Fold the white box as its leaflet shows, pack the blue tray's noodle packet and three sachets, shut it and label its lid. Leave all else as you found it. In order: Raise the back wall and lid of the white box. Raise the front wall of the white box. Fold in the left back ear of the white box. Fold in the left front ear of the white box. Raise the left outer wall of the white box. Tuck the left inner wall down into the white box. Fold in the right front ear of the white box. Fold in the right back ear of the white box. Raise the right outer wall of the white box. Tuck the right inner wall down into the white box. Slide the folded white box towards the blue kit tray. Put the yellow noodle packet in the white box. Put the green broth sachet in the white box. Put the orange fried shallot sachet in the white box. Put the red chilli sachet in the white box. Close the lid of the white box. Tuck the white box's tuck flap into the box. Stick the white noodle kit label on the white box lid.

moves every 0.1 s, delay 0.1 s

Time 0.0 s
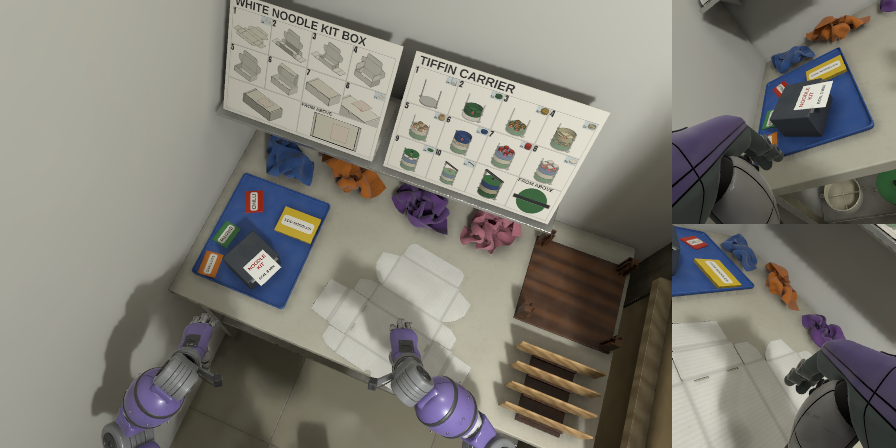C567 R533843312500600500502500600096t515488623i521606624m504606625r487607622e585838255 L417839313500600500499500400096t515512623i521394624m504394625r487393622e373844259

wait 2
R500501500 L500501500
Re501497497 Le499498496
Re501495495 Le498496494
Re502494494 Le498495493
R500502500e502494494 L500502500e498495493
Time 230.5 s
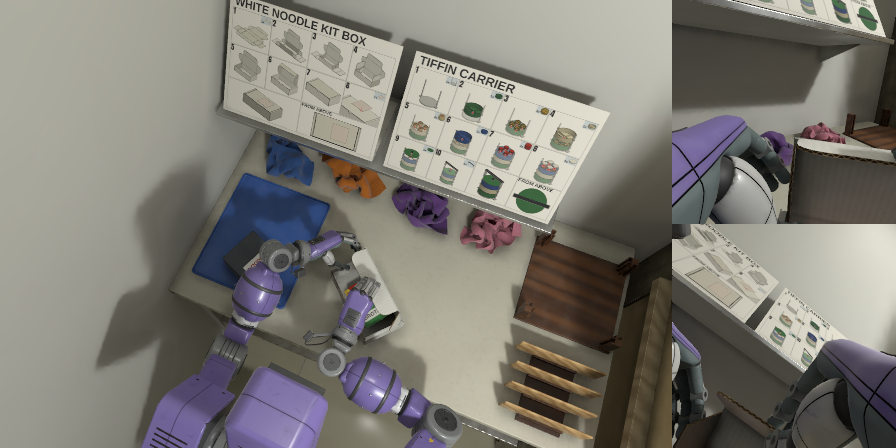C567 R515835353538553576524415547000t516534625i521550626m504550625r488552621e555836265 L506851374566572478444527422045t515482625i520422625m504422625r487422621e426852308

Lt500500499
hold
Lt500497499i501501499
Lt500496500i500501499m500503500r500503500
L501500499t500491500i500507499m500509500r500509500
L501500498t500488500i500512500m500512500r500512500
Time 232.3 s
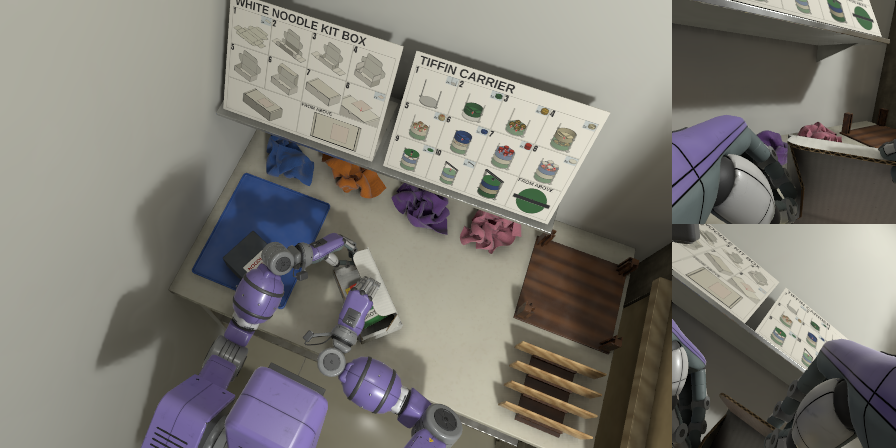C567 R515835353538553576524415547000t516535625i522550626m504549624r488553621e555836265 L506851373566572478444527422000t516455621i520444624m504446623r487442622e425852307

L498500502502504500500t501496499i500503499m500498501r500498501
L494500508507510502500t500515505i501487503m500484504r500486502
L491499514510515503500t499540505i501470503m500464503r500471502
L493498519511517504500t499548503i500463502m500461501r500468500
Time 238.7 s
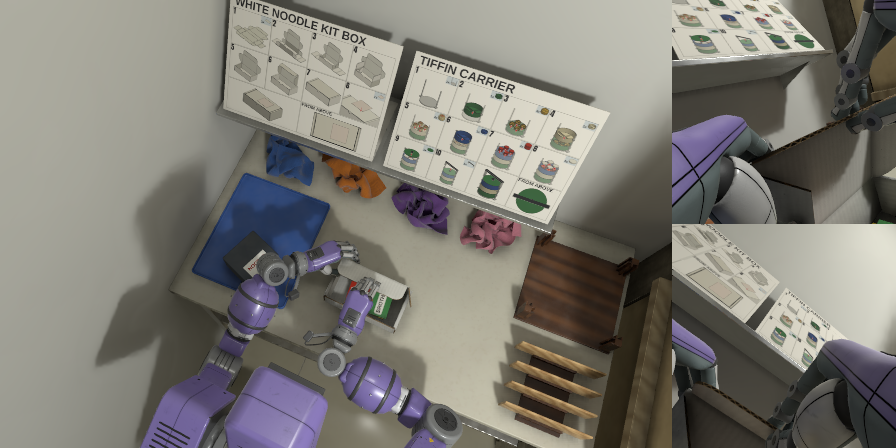C567 R515835353538553576524415547000t515535625i521549625m505549624r488554621e555836265 L504851370562578499433553447030t515475623i520430625m504431624r487433622e422856301

Lt501489498i501510499m500504500r500503500
L502501497t501489497i501512497m500504499r500503500
Lt501490497i501512497m500505499r500504500
Lt500493498i500512497
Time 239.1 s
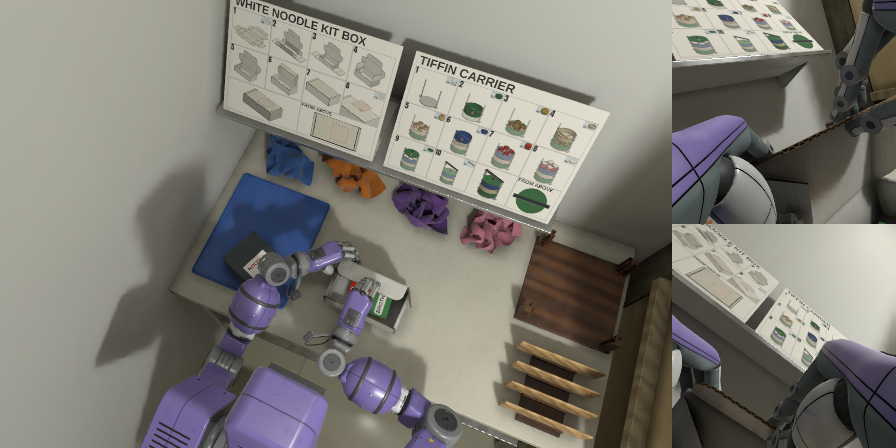C567 R515835353538553576524415547000t515535625i521548625m505549624r488554621e555836265 L505851370562578500433553447019t516467622i520433625m504435624r487436622e423856301

Lt500498500i500510498
Lt499501501i501508499m500500501r500501500
Lt499502501i501509498m500499501
L502501500499504501500t499499500i501511497
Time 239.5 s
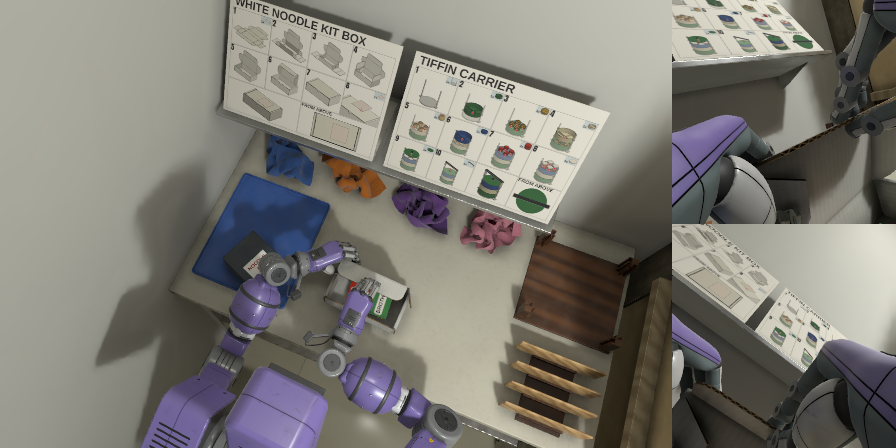C567 R515835353538553576524415547000t515534625i521548625m505549624r488554621e555836265 L505850369562578499433553447014t516466622i520434625m504438624r487439622e423856301

L503499503499507502500
L503499503499505502500t500497499
L503500502498501501500t499494499i500510498m500503500r500503500
Lt499493498i500508498
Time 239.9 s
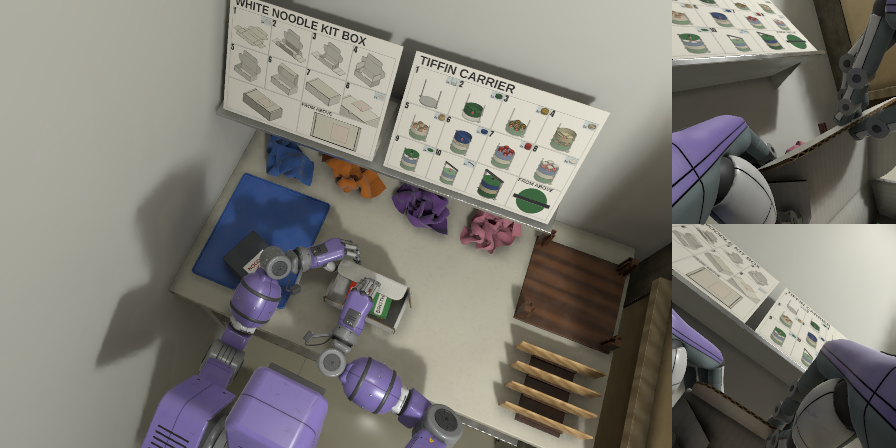C567 R515835353538553576524415547000t515534625i521548625m505549624r488554621e555836265 L506850371561579495430551450014t516467623i521438624m504438624r487439622e423854305

hold
L500501499500500500500t500493498i500507498m500502499r500503500
hold
hold
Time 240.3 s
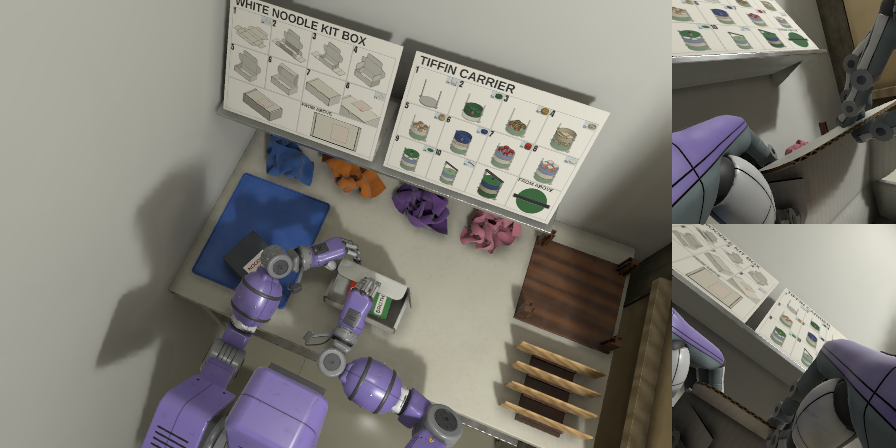C567 R515835353538553576524415547000t515534625i521548625m505549624r488554621e555836265 L506850371561579495430550449009t516465622i521441624m504441624r487442622e424853305

Re497506497 Li500508498m500501500
Re489519489
Re481529482
Re476531479 Li500509497m500501500r500501500
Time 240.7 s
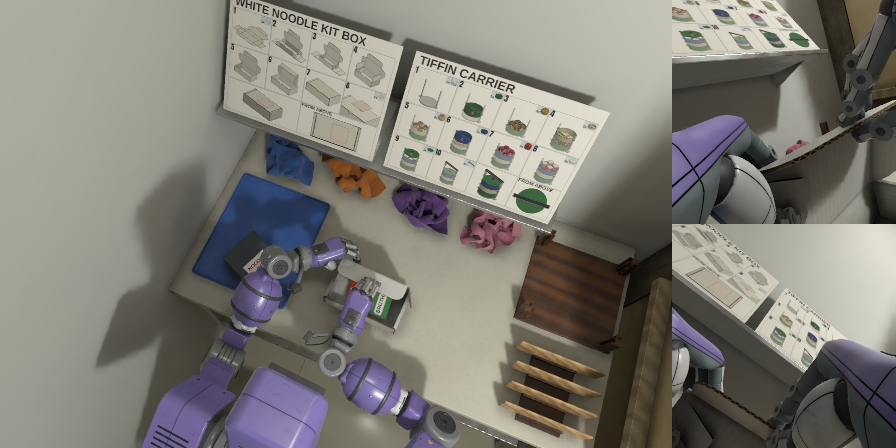C567 R515835353538553576524415548000t515534625i521548625m505549624r488554621e553839263 L506850371561579495430550449008t516464623i521441625m504442624r487444622e424854305

Re473530479 Lt500493498
Re469529479 L501502499m500501500
Re465527479
Re463523480
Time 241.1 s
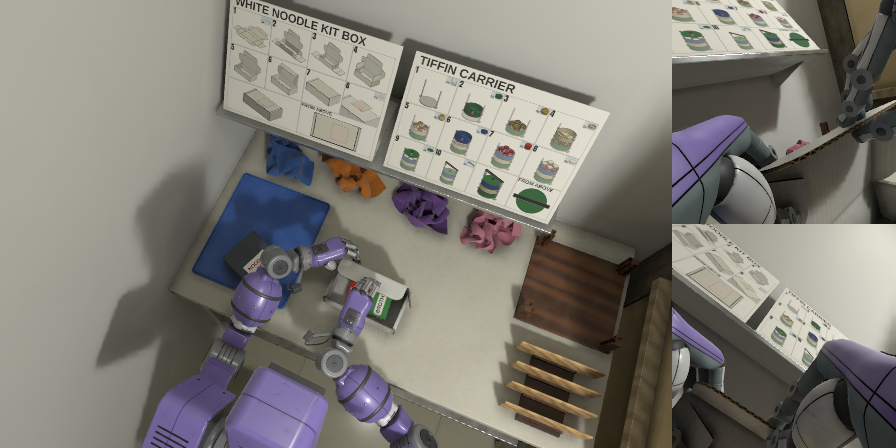C567 R515835353538553575524415548000t515534625i521548625m505549624r488554621e542853254 L506850371561579495430550449007t516464623i521441625m504443624r487445622e424854306

R500501502e460520481
Re456518482
Re465512487
hold
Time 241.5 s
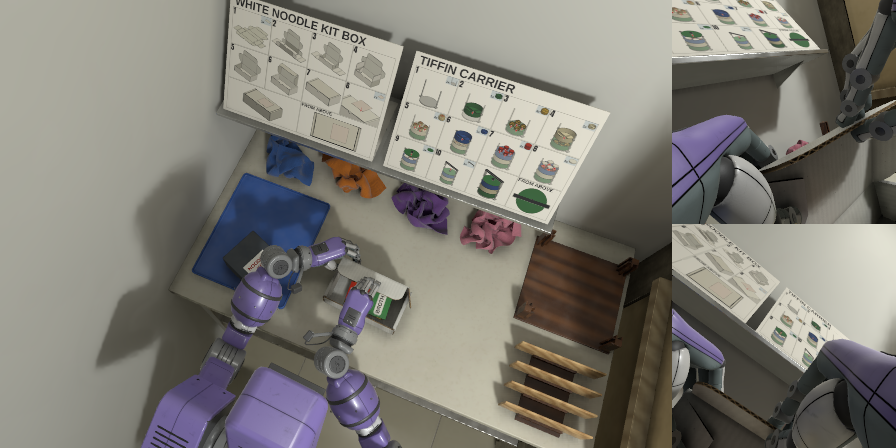C567 R515835353538553576524415548000t515534625i521548625m505549624r488554621e525861245 L506850371561579495430550449007t516464623i521441625m504443624r487445622e424854306

hold
hold
R500502501
R500500500
hold
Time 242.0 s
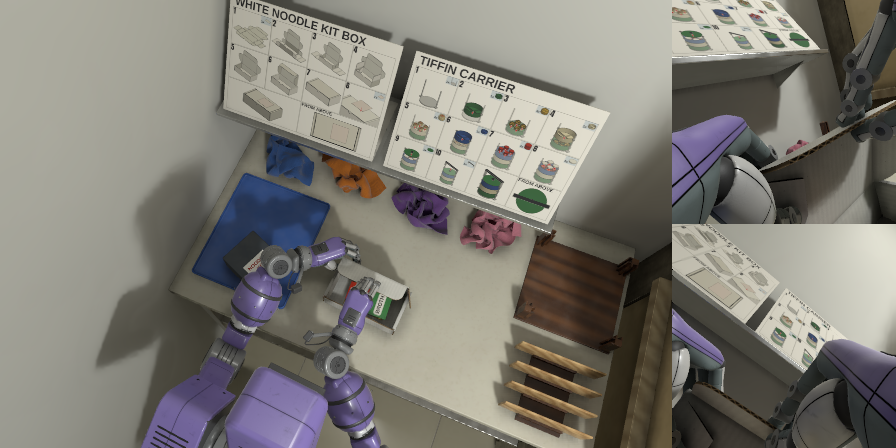C567 R515835353538553576523415547000t516534625i521548625m505549624r488554621e521863244 L506850371561579495430550449007t516464623i521441625m504443624r487445622e424854306

hold
hold
R500500500
hold
hold
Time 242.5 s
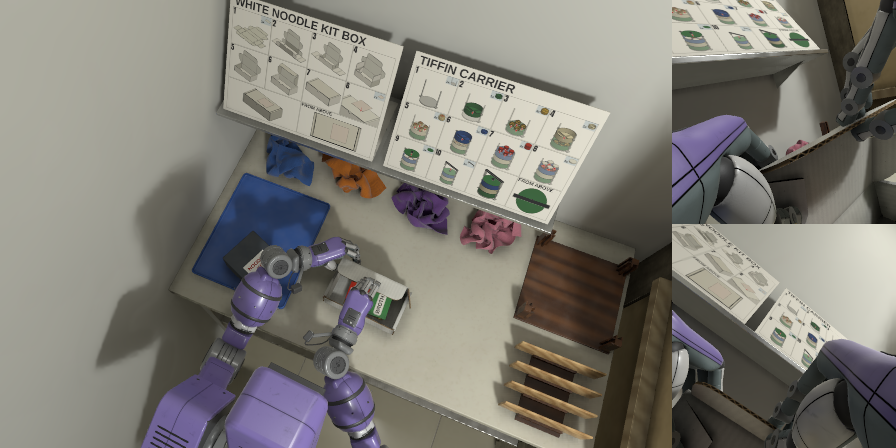C567 R515835353538553576524415547000t516534625i521548625m505549624r488554621e521863244 L506850371561579495430550449007t516464623i521441625m504443624r487445622e424854306

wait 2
Rt501505499i499498500m500499500
Rt500501500i500499500m500499500
Rt500499500i500501500m500501500r500501500
Rt500498500m500502500r500502500
Rt500498500i500502501m500503500r500503500
Rt500497500i500503501m500503500r500504500
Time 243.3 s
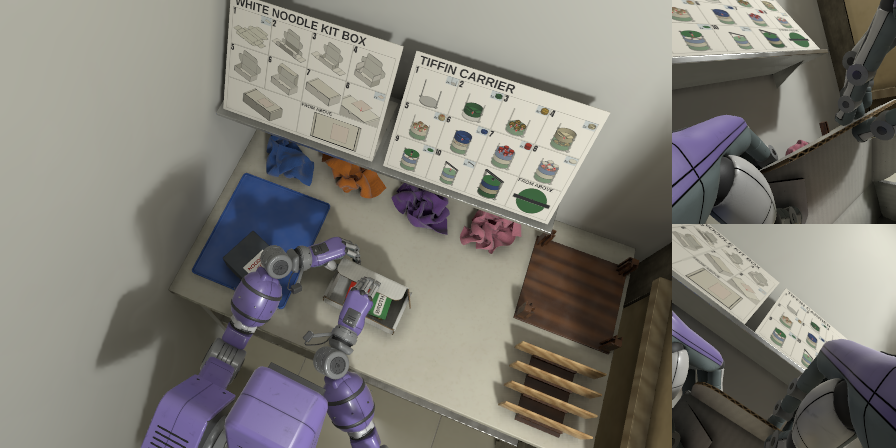C567 R515835353538553576524415548002t515533625i521550625m505550624r488555621e521863244 L506850371561579495430550449007t516464623i521441625m504443624r487445622e424854305

Rt500494499i500512500m500509500r500508500
Rt500490499i500520499m500514501r500510500
Rt500486499i499523498m500518501r500515501
Rt500487500i500517499m500516501r500512501
